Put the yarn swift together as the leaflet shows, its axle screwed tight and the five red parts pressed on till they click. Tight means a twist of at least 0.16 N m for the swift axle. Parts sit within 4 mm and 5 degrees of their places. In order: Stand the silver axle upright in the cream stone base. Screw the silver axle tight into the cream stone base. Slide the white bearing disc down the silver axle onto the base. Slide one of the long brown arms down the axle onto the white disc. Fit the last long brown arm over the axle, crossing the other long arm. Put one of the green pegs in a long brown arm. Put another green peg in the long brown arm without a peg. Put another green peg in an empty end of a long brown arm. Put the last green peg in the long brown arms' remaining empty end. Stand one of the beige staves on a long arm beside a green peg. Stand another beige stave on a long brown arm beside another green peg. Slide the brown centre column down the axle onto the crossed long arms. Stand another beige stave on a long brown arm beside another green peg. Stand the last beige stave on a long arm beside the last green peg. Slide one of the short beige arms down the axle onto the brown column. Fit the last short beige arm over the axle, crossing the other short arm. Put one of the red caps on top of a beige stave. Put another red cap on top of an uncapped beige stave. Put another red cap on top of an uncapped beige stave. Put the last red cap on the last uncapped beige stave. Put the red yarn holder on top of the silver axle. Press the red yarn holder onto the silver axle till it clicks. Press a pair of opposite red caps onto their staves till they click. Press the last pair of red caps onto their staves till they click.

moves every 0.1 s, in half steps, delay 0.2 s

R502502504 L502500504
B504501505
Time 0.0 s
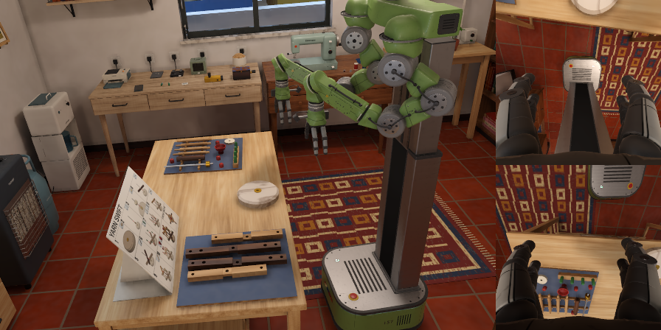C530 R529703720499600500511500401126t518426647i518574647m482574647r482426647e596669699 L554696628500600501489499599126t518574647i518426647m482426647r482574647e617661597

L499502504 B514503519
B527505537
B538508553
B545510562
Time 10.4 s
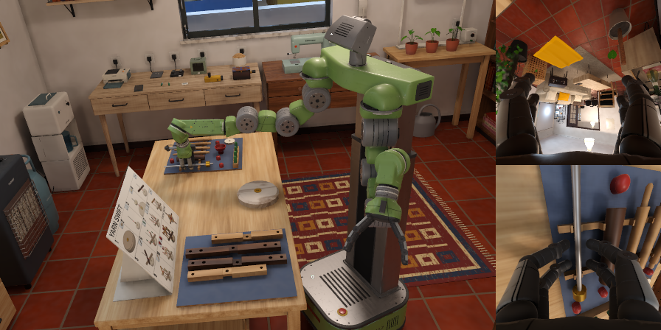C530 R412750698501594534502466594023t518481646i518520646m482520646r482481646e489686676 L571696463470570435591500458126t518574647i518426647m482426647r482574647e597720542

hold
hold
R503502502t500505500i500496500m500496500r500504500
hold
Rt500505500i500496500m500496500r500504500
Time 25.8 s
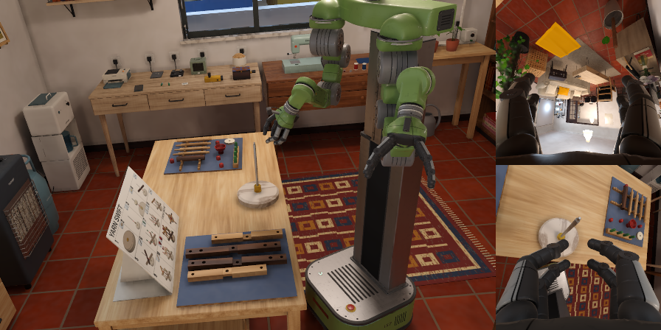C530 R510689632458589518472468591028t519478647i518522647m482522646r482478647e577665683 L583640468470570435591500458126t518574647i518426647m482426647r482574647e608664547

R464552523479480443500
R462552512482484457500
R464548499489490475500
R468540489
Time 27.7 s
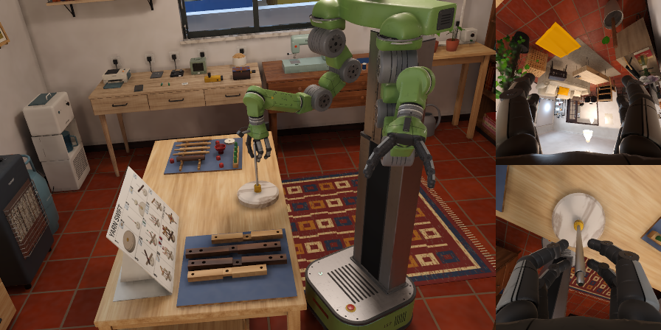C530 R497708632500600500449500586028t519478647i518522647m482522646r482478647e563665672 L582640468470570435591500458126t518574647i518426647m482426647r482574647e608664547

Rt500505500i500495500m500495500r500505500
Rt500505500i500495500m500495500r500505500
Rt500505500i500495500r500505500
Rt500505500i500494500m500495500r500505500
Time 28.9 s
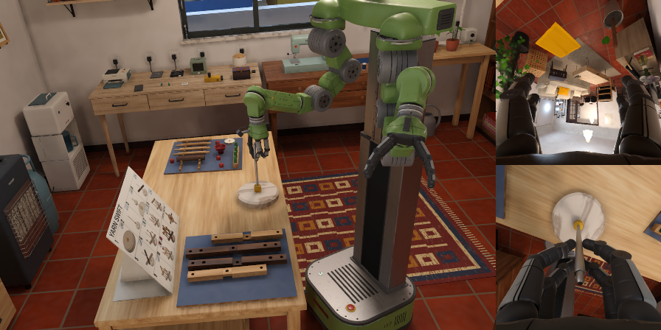C530 R498708632501600500470501595006t519490646i518512646m482506646r482494646e563667671 L582640468470570435591500458126t518574647i518426647m482426647r482574647e608664547

R498500489500618500500i500465478e477502481
R495500489500618500500e475498480
R494500491500618500500e472502477
R490500493500618500500e472500477
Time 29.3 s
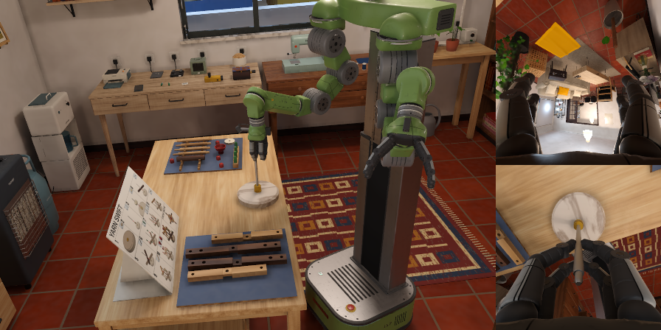C530 R498708628500600500547500588003t518491646i518510646m482505645r482496645e561668670 L582640468470570435591500458126t518574647i518426647m482426647r482574647e608664547

R488502496500618500500e472498480
R487502501500620500500e474500481
R488500503500620500500e474502481
R487500508500618500500e476500485
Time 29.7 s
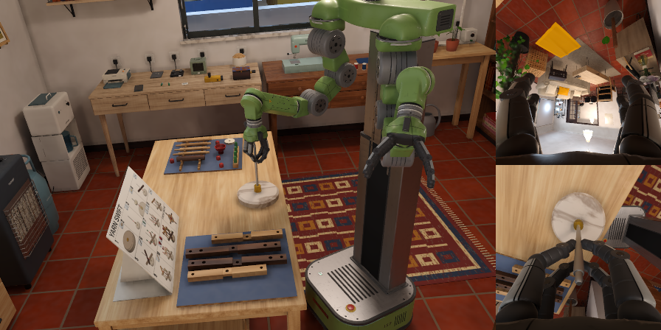C530 R494708626500600500599500512003t518491646i518510646m482505645r482496645e558668668 L582640468470570435591500458126t518574647i518426647m482426647r482574647e608664547

R489500512500618500500e478498486
R491500516500618500500e479498488
R493500517500618500500e483498490
R496500519500618500500e484498491
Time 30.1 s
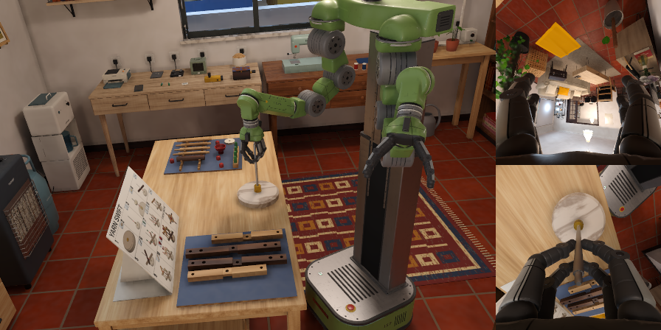C530 R491708626499600500582501442003t518491646i518510646m482505645r482496645e556668667 L582640468470570435591500458126t518574647i518426647m482426647r482574647e608664547

R498500520500620500500e486498492
R502500521500620500500e489498495
R505500521500618500500e491498496
R508500520498618499500e495498496
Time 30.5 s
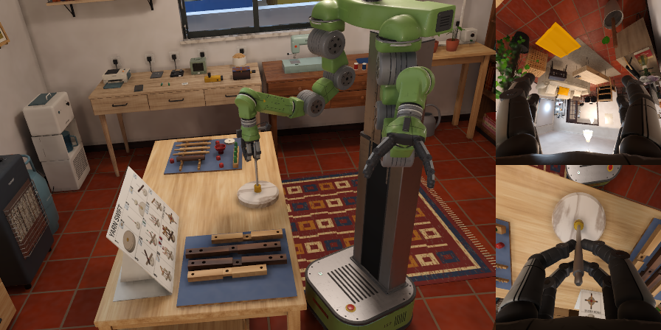C530 R489708630499600501500501400003t518491646i518511646m482505645r482496645e556668668 L582640468470570435591500458126t518574647i518426647m482426647r482574647e608664547

R510500520498618499500e495498496
R514500518500618500500e498498496
R517500514500618500500e500498497
R519500511500618500500e500502497
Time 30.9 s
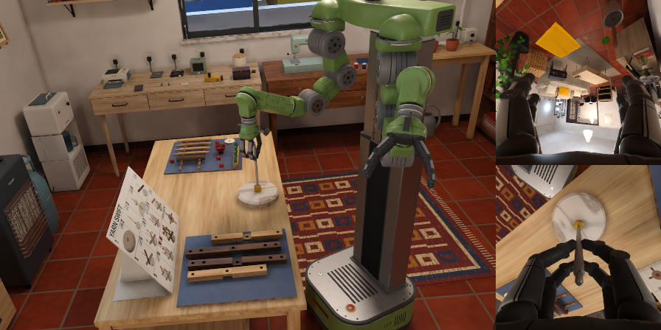C530 R490708634500600501425501434003t518492646i518511646m482505645r482496645e558668669 L582640468470570435591500458126t518574647i518426647m482426647r482574647e608664547

R520500507500618500500e498510496
R519500504500610500500
R518500503500596500500
R512500501500570500500
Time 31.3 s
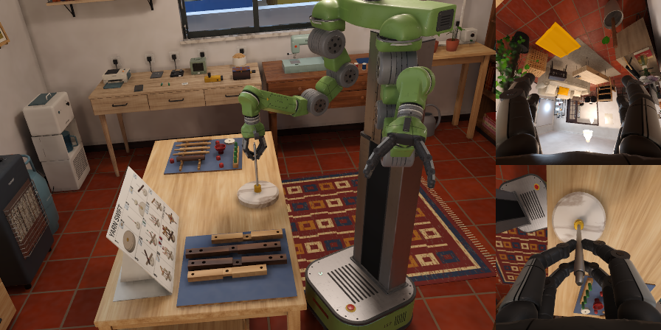C530 R494708635500600501400500501003t518492646i518511646m482505645r482496645e560670671 L582640468470570435591500458126t518574647i518426647m482426647r482574647e608665546

R508500503498534499500
Rt500524486i499468481m500471481r500530480
Rt500518491i499476488m500479488r500522488
R502500504i499476488
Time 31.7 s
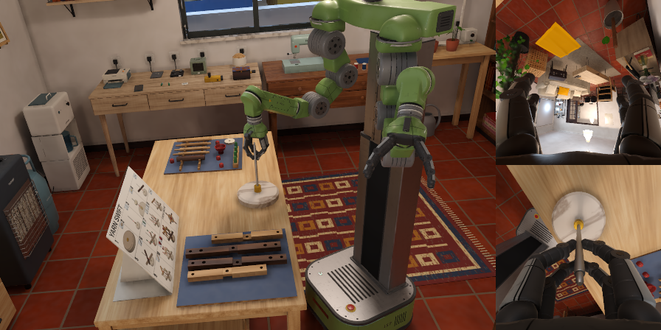C530 R496708635501600501409501541003t518492646i518511646m482505645r482496645e561672671 L582640468470570435591500458126t518574647i518426647m482426647r482574647e608664546

Rt500510496i499487495m500489495r500512495
Rt500501500i500499500m500499500r500501500
Rt500499500i500501500m500501500r500500499
Rt500499499m500501499r500499499
Rt500498499i500501499m500501499r500499499
Rt500498499i500502499m500502499r500498499
Rt500492500i500508500m500509501r500490501
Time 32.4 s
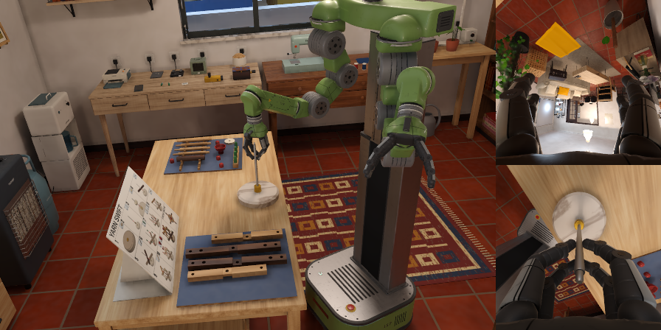C530 R496708635501600500408501540009t518489646i518514647m482508645r482493646e560672671 L582640468470570435591500458126t518574647i518426647m482426647r482574647e608664546

Rt500491500i500509500m500511501r500488501
Ri500506500m500510501
Ri500501500r500494500
Rr500497500
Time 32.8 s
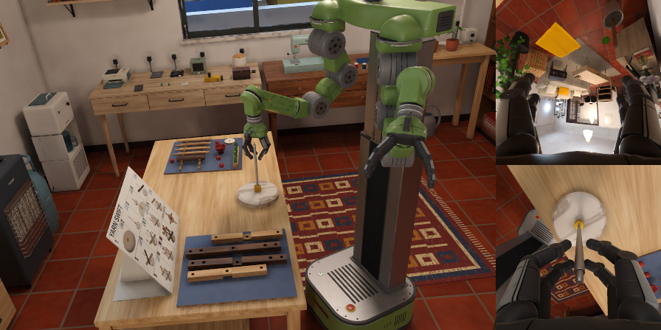C530 R496708635501600500408501540025t518480646i518522647m482518646r482483646e560672671 L582640468470570435591500458126t518574647i518426647m482426647r482574647e607664546

hold
R498500506499484502500i500499500
R493498507499454502500
R486496505499422502500
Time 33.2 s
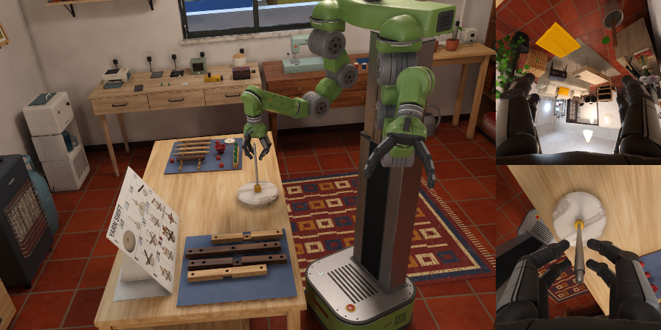C530 R495708635501600500407501537025t518480646i518521647m482520646r482480646e560672671 L582640468470570435591500458126t518574647i518426647m482426647r482574647e607664546

R483498503500402500500
R483500503500392500500
R486502499500388500500e479474488
R488502496499386502500
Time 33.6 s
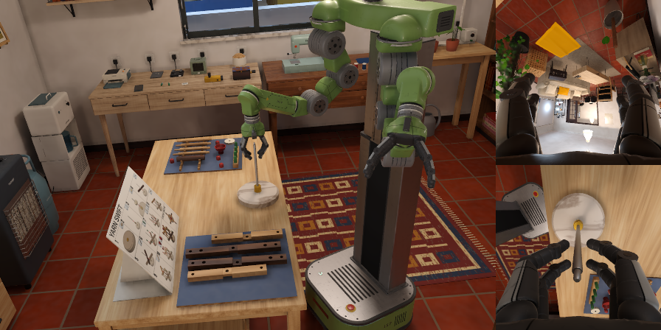C530 R492707635501600500404501473025t518480646i518521647m482520646r482480646e559668670 L582640468470570435591500458126t518574647i518426647m482426647r482574647e608664546

R490502493499386502500
R493502490500386500500
R494500488500388500500
R497500488500388500500
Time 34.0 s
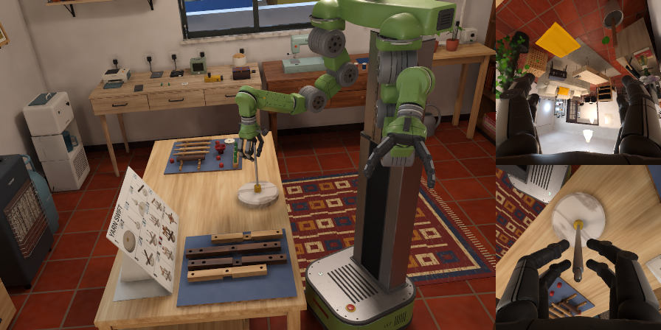C530 R489708632500600501455501411025t518480646i518521647m482520646r482480646e557664669 L583640468470570435591500458126t518574647i518426647m482426647r482574647e608664547

R501500488499388502500
R507500487497388500500
R511500488500386500500e488496486
R514500491500386500500e489504485
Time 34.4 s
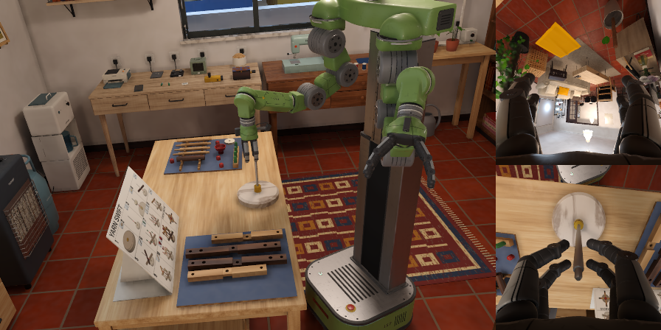C530 R489707629500600500533500406025t518480646i518521647m482520646r482480646e556660668 L582640468470570435591500458126t518574647i518426647m482426647r482574647e608664547

R515500493500386500500e489506487
R515500496500386500500e491502489
R517502497500388500500e494502491
R519502501500388500500e497502493
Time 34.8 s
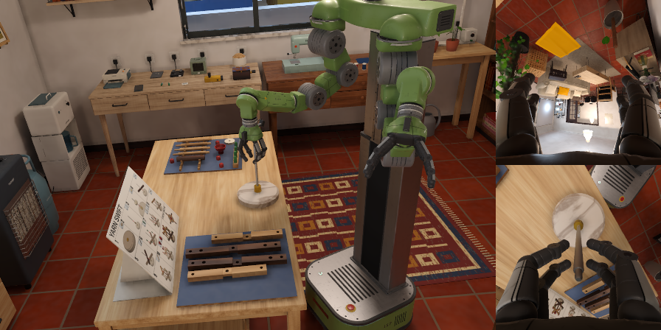C530 R492707626500600500595500470025t518480646i518521647m482520646r482480646e557661668 L582640468470570435591500458126t518574647i518426647m482426647r482574647e608664547

R519502504500386500500e499502494
R519502508498388499500e499502494
R518504513498388499500e498504496
R516502516500388500500e498508496
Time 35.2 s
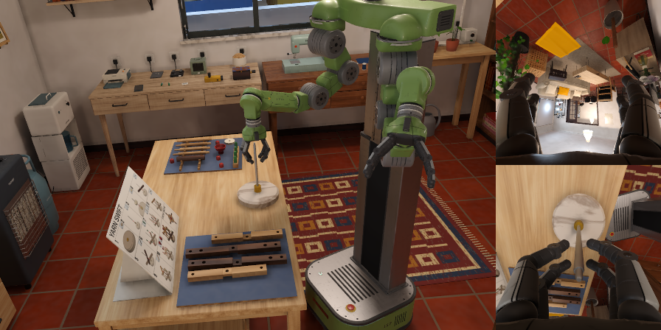C530 R495707626500600500592500539025t518480646i518521647m482520646r482480646e560661669 L582640468470570435591500458126t518574647i518426647m482426647r482574647e608664547

R513502519500386500500e498506496
R510502520500386500500e497502498
R508502520500386500500e495500496
R503502520500386500500e492502494
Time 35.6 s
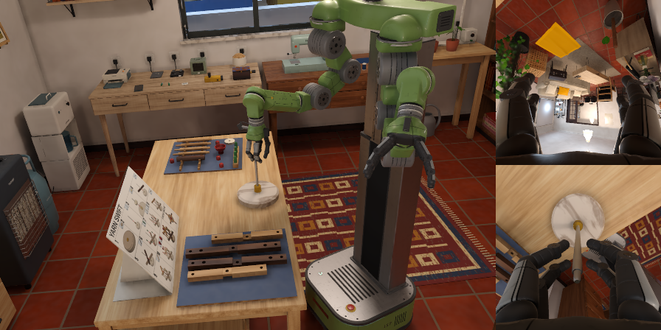C530 R498707629500600500535500594025t518480646i518521647m482520646r482480646e563662671 L582640468470570435591500458126t518574647i518426647m482426647r482574647e607664547

R500500520500386500500e487502493
R498500520500394500500e487500493
R497500518500406500500e486494492
R496502512500434500500
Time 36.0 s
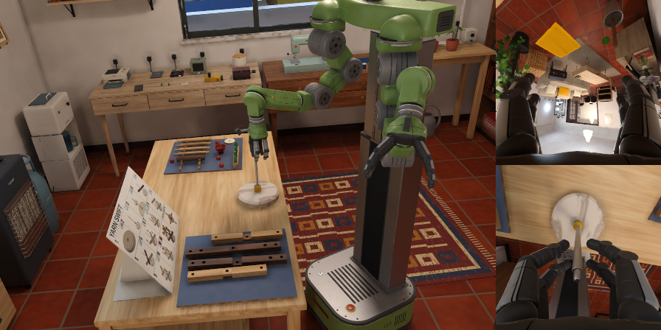C530 R497707633500600500457500590025t518480646i518521647m482520646r482480646e564663672 L582640468470570435591500458126t518574647i518426647m482426647r482574647e607664547

R500502507500468500500
hold
hold
hold
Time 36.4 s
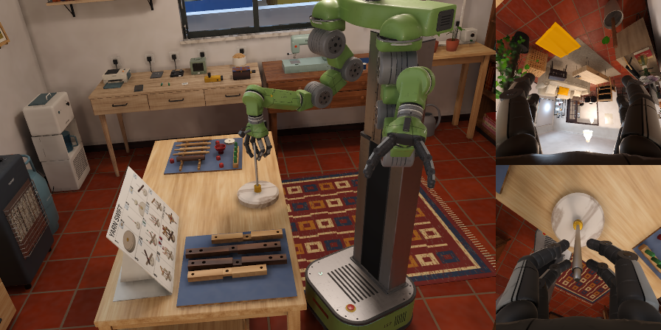C530 R497707634500600500432500573025t518480646i518521647m482520646r482480646e564661672 L582640468470570435591500458126t518574647i518426647m482426647r482574647e608664547

Rt500504500i500495500m500496500r500504500
hold
Rt500504500i500495500m500496500r500504500
Rt500504500i500495500m500496500r500504500
Rt500504500i500495500m500496500r500504500
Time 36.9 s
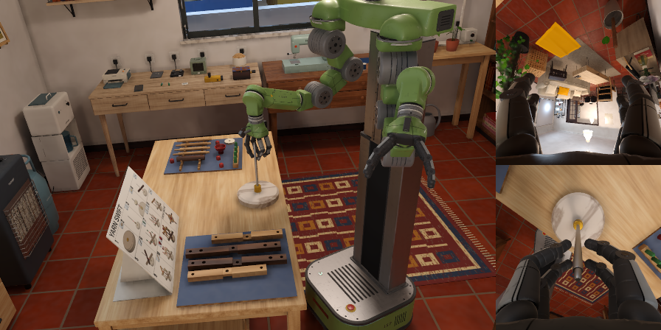C530 R497707634500600500432500574017t518483646i518516647m482517646r482483646e564661672 L582640468470570435591500458126t518574647i518426647m482426647r482574647e608664547

Rt500504500i500495500m500496500r500504500
Rt500504500i500495500m500496500r500505500
Rt500504500i500499499m500496500r500504500
Rt500499500i500500499m500496500r500505500
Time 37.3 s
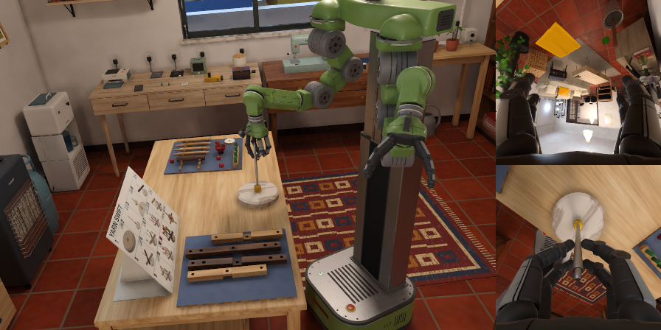C530 R497707634500600500432500574008t518488646i518512647m482512646r482488646e564661672 L582640468470570435591500458126t518574647i518426647m482426647r482574647e608664547

Rm500496500r500505500
R503502502500516500500m500496500r500505500
R506502499500548500500m500496500r500504500
R509502494500578500500t500505498i500492497m500493497r500507497
